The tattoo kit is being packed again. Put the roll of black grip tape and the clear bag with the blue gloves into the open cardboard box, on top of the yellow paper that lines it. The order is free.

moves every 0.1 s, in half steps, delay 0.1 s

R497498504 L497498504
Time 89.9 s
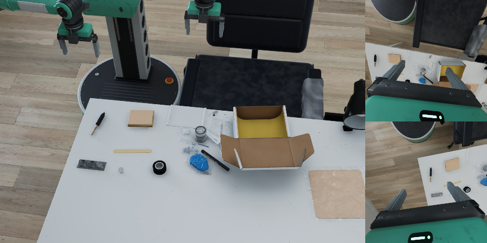C550 R393816593500600501599500484110e314780638 L505812610500600501599500485110e550770690

L502506502494498501500
L508520500488496500496
R500498502 L515540497479492502500
L520554494471490503497
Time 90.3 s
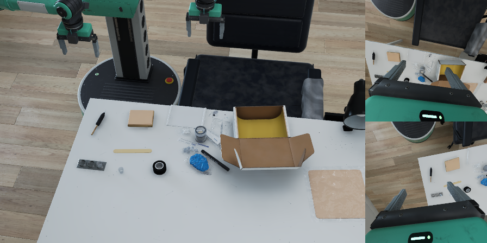C550 R393816593500600501599500485110e314780638 L507816609500600493599499488106e554778692

L516554491471492503500
L510540490477494502500
L504528491484494501500e518610483
L500524492484496499500e506642458
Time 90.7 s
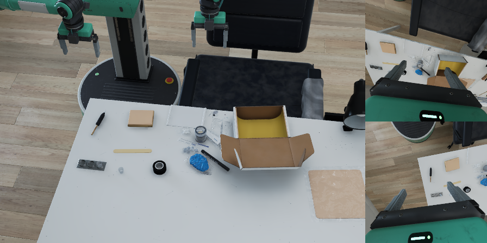C550 R393816593500600501599500484110e314780638 L509825607499597475600500493103e561802692

L502526490484496499500e488682435
L502540480480492500503
L497556465473490503494e478622486
L492556460477488502500e495544515
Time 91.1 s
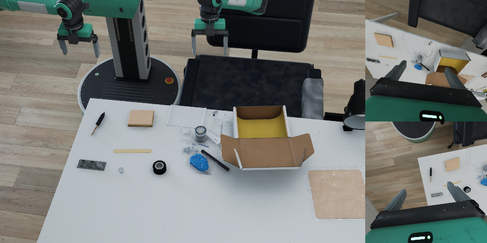C550 R393816592500600501599500485110e315780638 L509834602499592461600500498097e557835683

L485540462490488500500e510466514
L481528464500488500500e513436498
L484528466504486503500e499470475
L481530460506486503497e476540442
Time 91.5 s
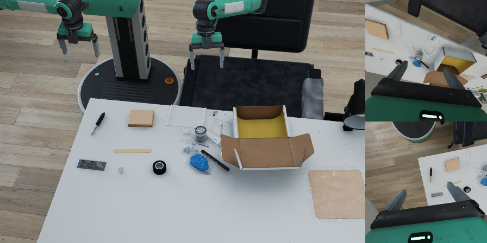C550 R392816593500600501599500484110e314780638 L506842593503591458600501507097e558829683

L471530448507488503507e452580409
L459528437507488503500e441572397
L449528429510486502500e444538402
L442530420510486502496e445508404
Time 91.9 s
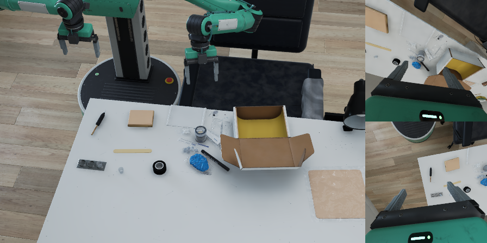C550 R393816592500600501599500485110e314780638 L499849580504593464599502517094e548842664

L439532413510486502500e437508404
L442534411510484502497e426514406
L442536411509484504500e421514411
L442536411509484504497e416512417
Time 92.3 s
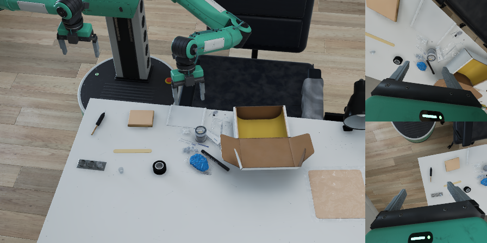C550 R393816593500600501599500484110e314780638 L488855564506596471596502526088e537843649

L440536411509484504500
L440534411509484504500
L440536411509486504500
L442536411509486504495
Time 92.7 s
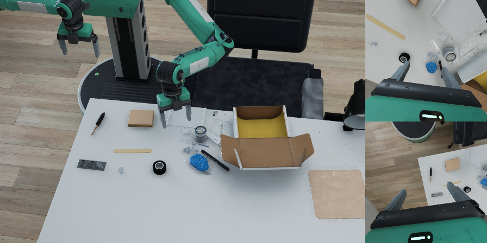C550 R393816593500600501599500484110e314780638 L474864542506598481592502538085e514844628

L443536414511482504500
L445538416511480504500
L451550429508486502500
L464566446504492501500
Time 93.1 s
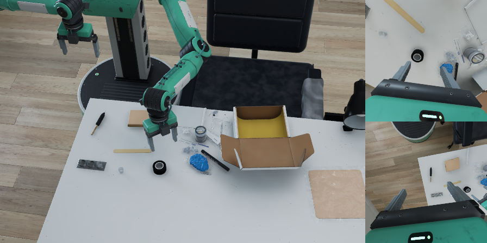C550 R393816592500600501599500485110e314780638 L462873525506599491587500549080e490839616

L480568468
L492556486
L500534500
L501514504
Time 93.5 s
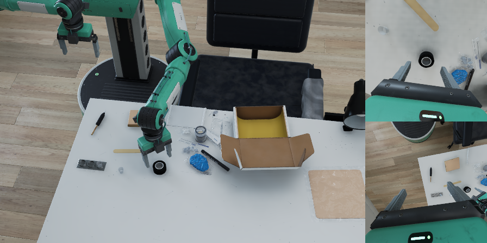C550 R393816593500600501599500485110e315780638 L460884520506599491587499550080e483839614

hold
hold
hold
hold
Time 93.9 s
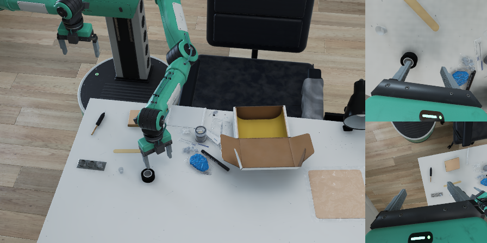C550 R393816593500600501599500484110e314780638 L460885520505599491587500550080e483841615

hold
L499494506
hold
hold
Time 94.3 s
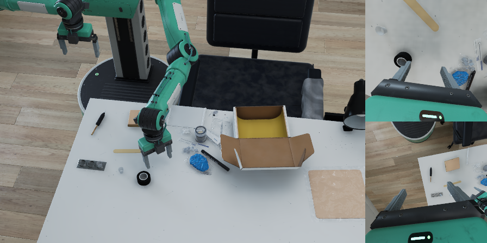C550 R393816593500600501599500484110e315780638 L460884521505599491587500550080e484841615

hold
L484498489494500497500
L465496473487500493500
L447496459482500488500
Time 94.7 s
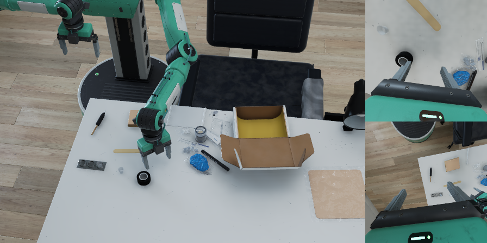C550 R393816593500600501599500484110e315780638 L457884518507599487587500550080e480840614

L442496452478500488500
L449496460480500488500
L465496473485500491500
L482496486
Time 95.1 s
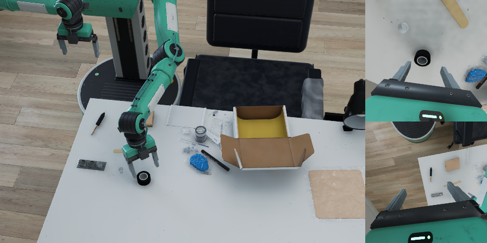C550 R393816593500600501599500485110e315780638 L447884509515596475586500550080e468837612

L494496497496500499500
hold
hold
L498512502
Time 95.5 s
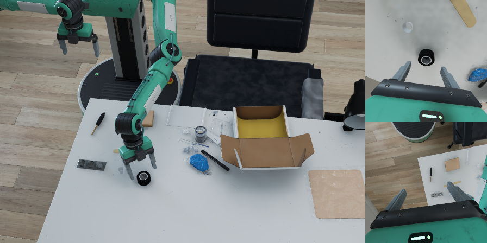C550 R393816593500600501599500485110e315780638 L446884508515595473586500550080e468837611

L496528499
L496534501
L497532504
L499528504
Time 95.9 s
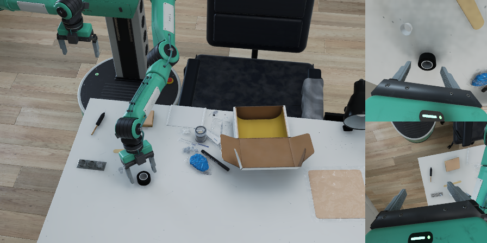C550 R392816593500600501599500484110e314780638 L446891507515595473586500550080e465838612

L499522504
L499512504
hold
hold
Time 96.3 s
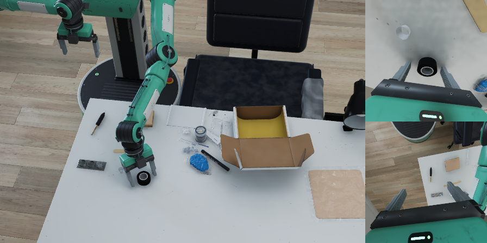C550 R393816593500600501599500485110e315780638 L445895507515595473586500550080e463839612

L501496506
hold
hold
hold
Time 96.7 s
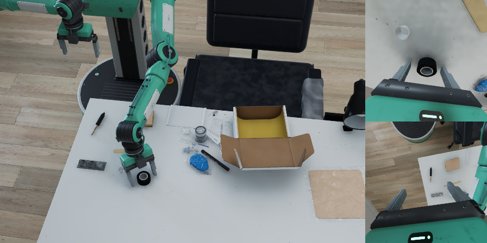C550 R393816593500600501599500485110e315780638 L446895507515595473586500550080e464839612

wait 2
L499496506
hold
L499496506
hold
L499496504
L499496504500500500460
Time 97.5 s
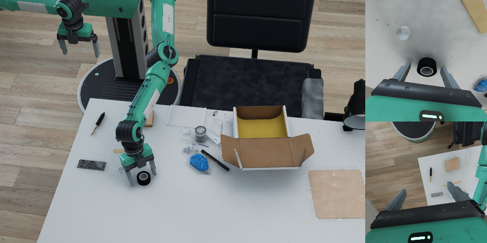C550 R393816593500600501599500484110e315780638 L445894508515595473586500550080e464840612

L499496504500500500460
L499496504500500500460
L499498504500500500460
L499498506498500500490
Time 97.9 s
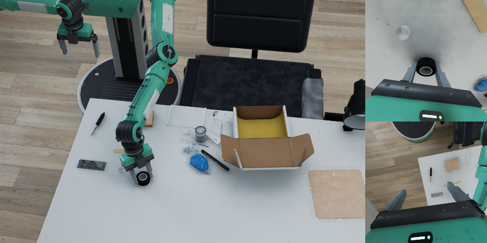C550 R393816593500600501599500484110e315780638 L445894507515595474586500550049e463839612

L501498506498500500490
L501484504500500500490
L501462504
L505436507e513474494
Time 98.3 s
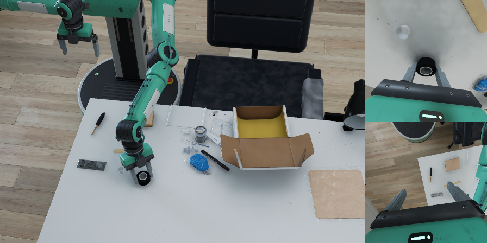C550 R393816593500600501599500485110e315780638 L445891507515595473586500550049e465839612

L518420514e535474497
L525422517
L527444517
L520468512
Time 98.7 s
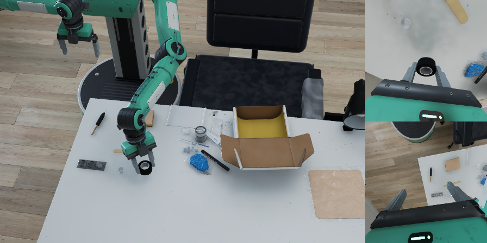C550 R393816593500600501599500485110e314780638 L449878509515595473586500550049e472836612

hold
L499494504
hold
hold
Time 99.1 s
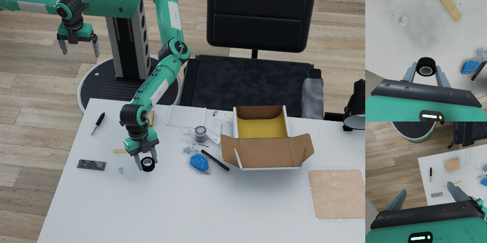C550 R393816593500600501599500484110e314780638 L451876510515595473586500550049e476835612

L520490514500496500500
L540484524500492500500
L566476537500488500500
L581468546500484500500
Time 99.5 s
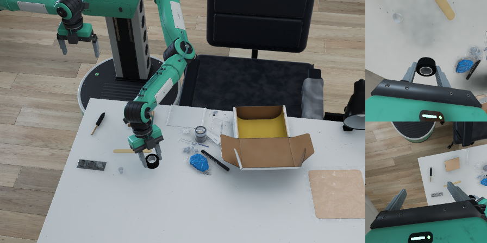C550 R393816593500600501599500485110e315780638 L459873514517595474584500554049e484838614

L592464550502482500500
L594464553502482502500
L596466553502480502500e578498529
L596466553502480500500
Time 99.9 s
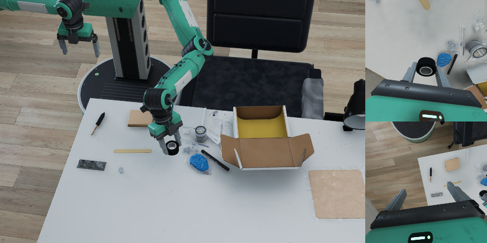C550 R393816593500600501599500484110e314780638 L476867523519595476577501563049e498840619

L598468554502482500500
L598474554502482500500
L598480554502480500500
L597486555502480500500
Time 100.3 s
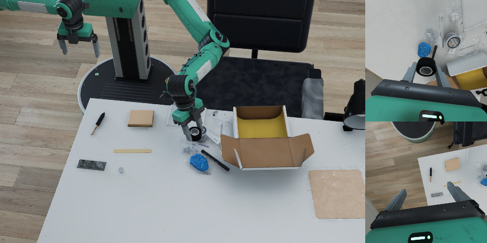C550 R393816593500600501599500485110e314780638 L496862534521595479568501574049e514839627

L599492556502480500500
L599494556502480500500
L599496556500480500500e558492548
L599496556500480500500e557488552
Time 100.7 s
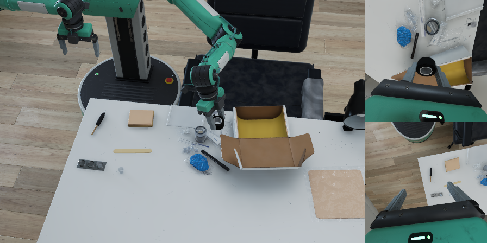C550 R393816593500600501599500484110e314780638 L517861545524596484556500583049e527840637

L599496556500480502500
L598500554502480502500
L592514550502480500500
L583534547502482500500
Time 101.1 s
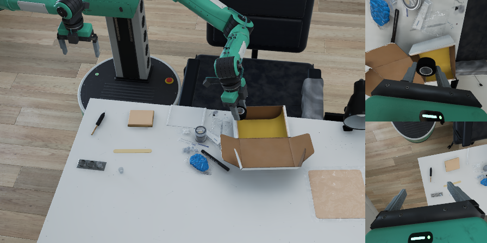C550 R393816593500600501599500484110e314780638 L538861556525596487544500590049e539838649

L555566533500488500500
L527590517
L507596505
L502586502
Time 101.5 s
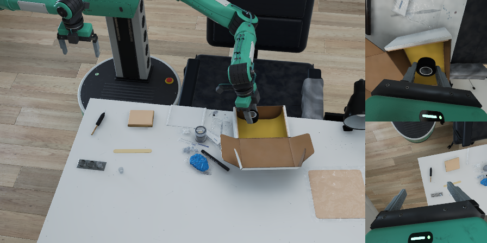C550 R393816593500600501599500484110e314780638 L548876562526596490537500593049e545840658

L498566502
L498548502
L498534502
L499528504e496506497
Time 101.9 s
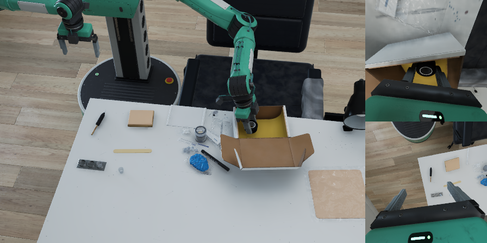C550 R393816593500600501599500485110e314780638 L548891561526596490537500593049e544845660

L500514502e498500498
hold
hold
hold
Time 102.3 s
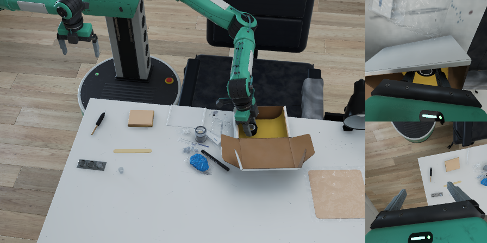C550 R393816593500600501599500484110e314780638 L548893561526596489537500593049e545845660

L499498504500500500514
L498498502500500500513
hold
hold
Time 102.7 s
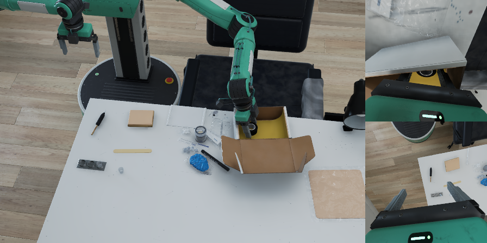C550 R393816593500600501599500485110e314780638 L549893562526596490537500593062e545845660

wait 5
L500498502
L498498500
hold
hold
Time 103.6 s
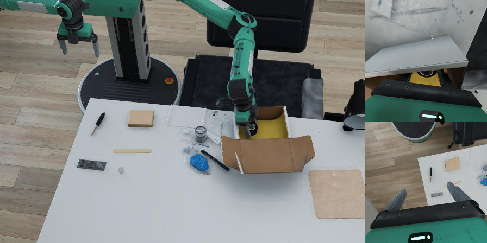C550 R393816593500600501599500484110e314780638 L548893561526596490537500593062e544845660

hold
L499474504
L499450504
L500420502
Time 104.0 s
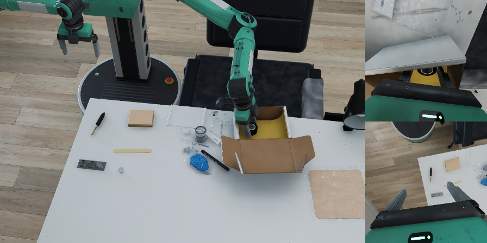C550 R393816593500600501599500484110e314780638 L549889561526596490537500593062e545844660

L498404502
L494394499
L485396495500500500505
L460414476502506502500
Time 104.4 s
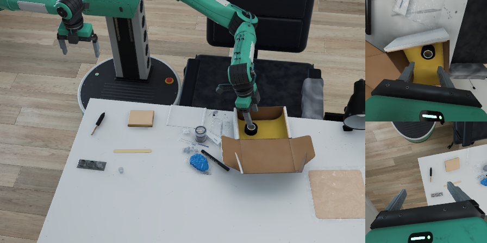C550 R393816593500600501599500484110e314780638 L547868561526596490537500593067e544838656

L435440457502514502500
L417470443504518503500
L410488440503518505500
L406496437503518505500
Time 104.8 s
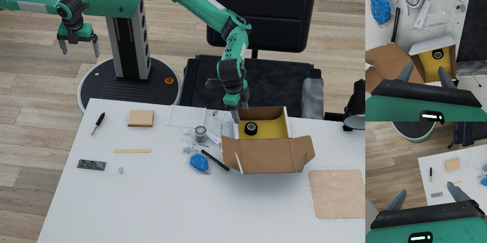C550 R393816592500600501599500485110e314780638 L532861549521597489548499588067e534838643

L408498437501518504504e433492434
L408498437502518502500
L408498439501516504500
L406500439501518504500
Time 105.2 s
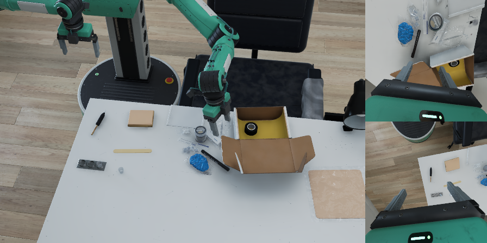C550 R393816593500600501599500485110e314780638 L513861536517598489558499581071e520836630

L410506440501520504503
L424532449502516502500
L444564463500510502500
L469584482
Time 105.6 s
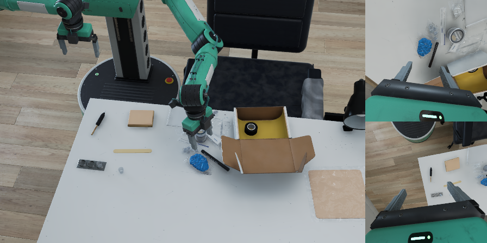C550 R392816593500600501599500485110e314780638 L497868525513598489567499574074e505835621

L489586496
L500568502
L499544504
L497520504500500500500
